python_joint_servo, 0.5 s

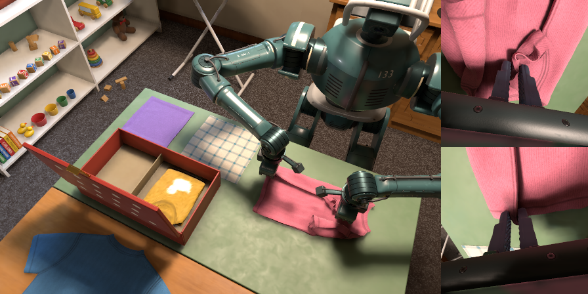R joints 97 44 -104 112 -77 85 -23, 374 -166 29, -21 0 -98, 98 -2 -21, 12. L joints 86 25 -90 93 97 -93 -24, 428 74 28, -20 0 -98, -98 3 20, 13. Torso joints 284. Base. Camera 993 -67 946, -56 -25 -79, -40 92 -1
right.servo_j([1.701, 0.768, -1.815, 1.959, -1.348, 1.479, -0.404])
right.gripper.move(0.012)
left.servo_j([1.507, 0.443, -1.572, 1.625, 1.698, -1.623, -0.419])
left.gripper.move(0.013)
torso.move(0.284)
base.move(0.000, 0.000, 0.000)

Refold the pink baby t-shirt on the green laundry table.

right.servo_j([1.713, 0.784, -1.816, 2.000, -1.426, 1.444, -0.371])
right.gripper.move(0.028)
left.servo_j([1.534, 0.459, -1.596, 1.673, 1.640, -1.571, -0.391])
left.gripper.move(0.029)
